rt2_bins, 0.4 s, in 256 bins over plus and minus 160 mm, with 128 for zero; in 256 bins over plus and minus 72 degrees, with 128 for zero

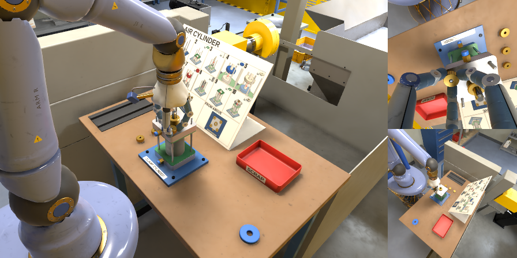R 394 32 164, 0 0 -100, 83 56 0, 20, tips 0 -19 146, 14 9 145, -17 9 146. Base. Camera 1 -407 646, 57 52 -64, 69 -72 3

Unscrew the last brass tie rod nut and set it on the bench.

0 128 129 128 128 128 184 247 128 130 126 126 126 126 131 126 126 128 128 128
